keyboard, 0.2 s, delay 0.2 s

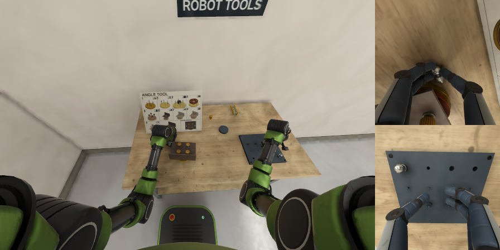R 514 715 386, 0 100 0, -99 0 -17, 30, tips 0 -24 146, 12 23 146, -12 23 147. L -109 767 447, -1 100 1, 48 0 88, 10, tips 0 14 145, 12 -13 147, -12 -13 146. Base. Head 0 52. Camera 786, 0 79 62, 100 0 0

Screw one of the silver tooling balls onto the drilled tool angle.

R> x1 L> a2 r3 x10
